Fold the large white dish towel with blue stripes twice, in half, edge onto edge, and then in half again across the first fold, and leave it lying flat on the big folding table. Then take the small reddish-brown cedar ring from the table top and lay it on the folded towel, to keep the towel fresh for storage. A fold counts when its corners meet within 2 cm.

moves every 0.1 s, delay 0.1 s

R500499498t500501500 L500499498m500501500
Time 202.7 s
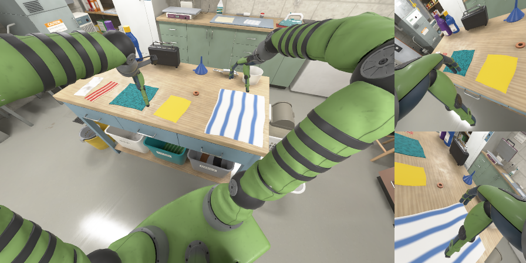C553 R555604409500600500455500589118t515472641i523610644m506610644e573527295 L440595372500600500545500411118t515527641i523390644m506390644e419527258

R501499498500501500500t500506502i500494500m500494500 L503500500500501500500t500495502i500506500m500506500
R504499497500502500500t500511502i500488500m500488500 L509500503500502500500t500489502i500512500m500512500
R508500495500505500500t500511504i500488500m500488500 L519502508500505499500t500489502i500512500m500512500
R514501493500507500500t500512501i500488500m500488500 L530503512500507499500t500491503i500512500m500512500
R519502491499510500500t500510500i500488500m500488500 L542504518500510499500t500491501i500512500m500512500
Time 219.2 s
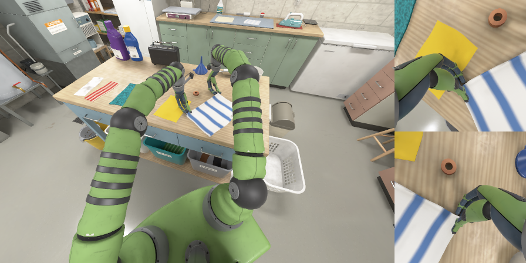C553 R534647447542580456445560558032t515517647i523564643m506563643e544573367 L485647401542580456555440442032t515483647i523436644m506436643e446581317

R495492502501500501500 L496493502503499500500
R496486502503500503500 L495487502504499502500
R498477500506502505500m501500500 L496478502507501505500
R503471494509505508500m500497499 L498472503510505507500m499503500
R510468485512509510500m500496499 L499468504512509509500m499504499
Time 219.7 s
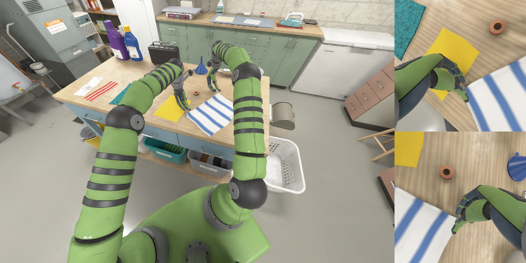C553 R533640448536584460444554563034t515517647i523564643m506567644e547568363 L483641403537585463557447437034t515483647i523436644m507431645e446575314

R518468475512515510500 L499469506513514508500
R524470465512522509500 L501470508513520506500m500502499
R527473457510527507500 L502474511513525503500
R526475452510529506500 L504476514513527502500
R523477450509530505500 L507478515512528500500
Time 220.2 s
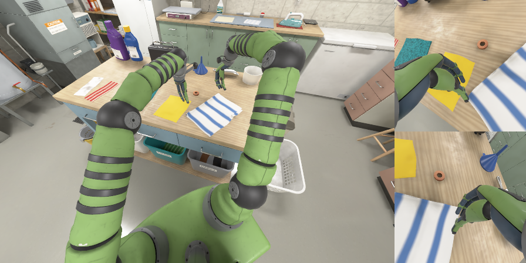C553 R542628434513594469464534587033t515517647i523564643m506564644e561543339 L483629408519594472536467413032t515483647i523436644m506435643e447568310

R521479449509530504500 L511479516511529500500
R517482449509530503500 L515482515511530500500
R512486449510530502500 L519486514511530502500
R507490450510530501500 L523490513510530503500
R502494452509530500500 L527495511509530504500
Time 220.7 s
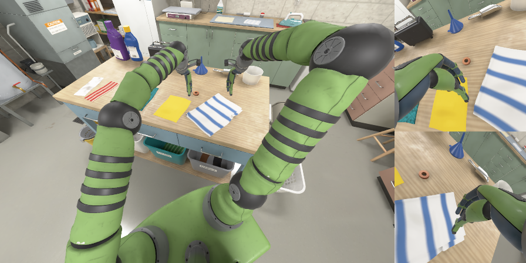C553 R548622412496598482508518598033t515517647i523564643m506564644e569529308 L489622416506598482492482402032t515483647i523436644m506435643e448572312

R499497456508530500500 L530498509510530505500
R495499459507530499500 L532499506510530506500
R493499463506529499500 L534499502511529507500
R492499468505528499500 L536500499511528508500
R491499472503526499500 L534499496512526509500
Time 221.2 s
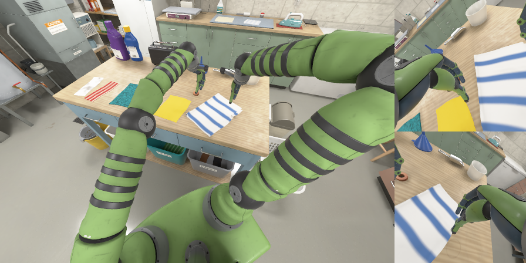C553 R547621395492600496551507586033t515517647i523564643m506564644e574527292 L503621420490600498449494414032t515483647i523436644m506435643e456578315

R491499477502523500500 L531500494512523509500
R492499482500518500500 L525499493510519508500
R494499488500513500500 L517499494508514506500e500494498
R496499492500508500500 L511499496505508504500e500499499
hold
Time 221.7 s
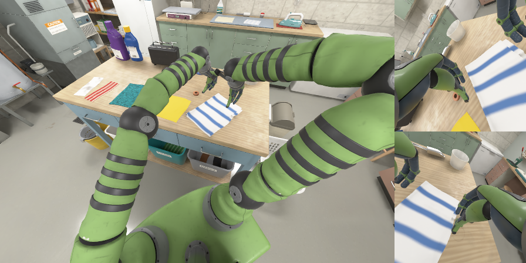C553 R544621388491600501572506569033t515517647i523564643m506564644e574527291 L513621420481597516428497431032t515483647i523436644m506435643e457575313

hold
hold
hold
hold
hold
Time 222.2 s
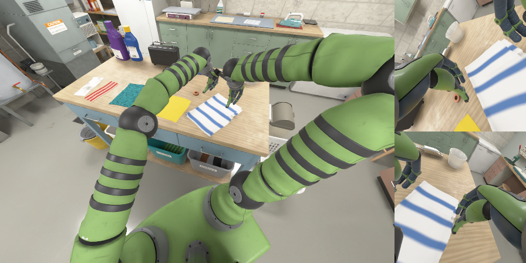C553 R543621388491600501572506569033t515517647i523564643m506564644e574527291 L514621420480597517428497431032t515483647i523436644m506435643e457575313

L499498498
L498498497
hold
hold
hold
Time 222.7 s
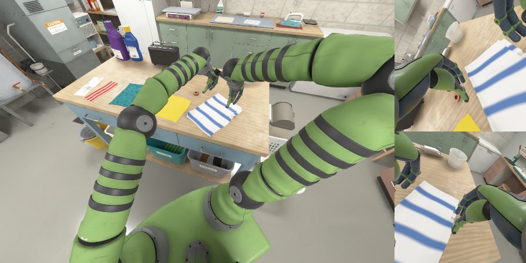C553 R543621388491600501572506569033t515517647i523564643m506564644e574527291 L513621419480597517428497431032t515483647i523436644m506435643e456574312

R498507499 L499506499499500499500
R497515500 L498514499497500498500
R495529501 L495528500495500496500
R493538502500500500500 L494538501493500495500
R492546502 L493545501491499494500
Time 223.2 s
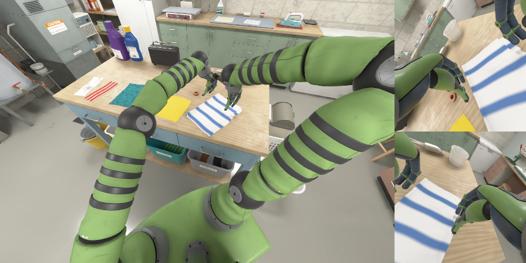C553 R542630389491600500572506569033t515517647i523564643m506564644e572527297 L512630419484598512428496431032t515483647i523436644m506435643e454578315

R492546502 L494546501491499494500
R494540501 L495540500493499495500
R495531500 L496532499495500497500
R497521499 L498521498
R499515499 L498515498499500499500
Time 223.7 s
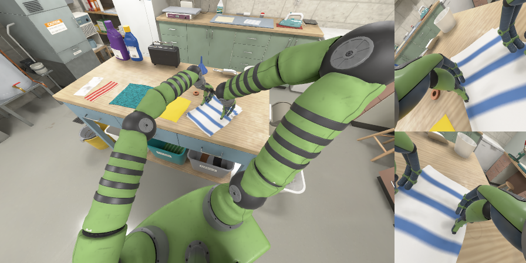C553 R540648389491600500572506569033t515517647i523564643m506564644e567529309 L511648419490600501428494431032t515483647i523436644m506435643e452587319

R500510499 L499509499
R500506499 L499506499
L500503499
R499502498t500501500
hold
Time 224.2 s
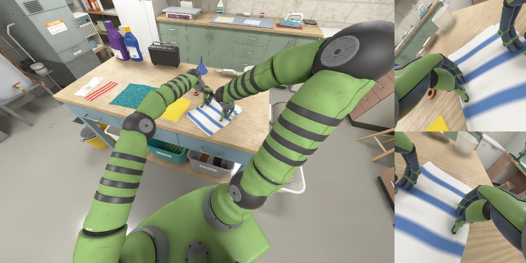C553 R540650390491600501572506569033t515516646i523564643m506564643e566529311 L511650420491600501428494431032t515483647i523436643m506435643e451588320

Rm500501501
hold
Rt500503500i500498501m500499501 Lt500497500i500501501m500502501
R499502498499499500500t500505500i500496501m500496501 L499502498499500500500t500495500i500504501m500504501
R498502497i500496500 L498502497498500501500m500505500
